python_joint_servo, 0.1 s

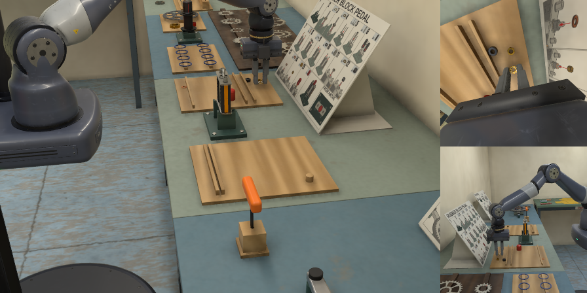R joints -23 66 48 0 66 -67, 625 246 880, 0 0 -100, 100 1 0, 16. Torso joints 540. Base. Camera 295 -1205 1456, 13 87 -47, 99 -15 -2
arm.servo_j([-0.410, 1.154, 0.837, -0.001, 1.152, -1.166])
arm.gripper.move(0.016)
torso.move(0.540)
base.move(0.000, 0.000, 0.000)

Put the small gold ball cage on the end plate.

arm.servo_j([-0.406, 1.109, 0.845, -0.001, 1.189, -1.170])
arm.gripper.move(0.013)
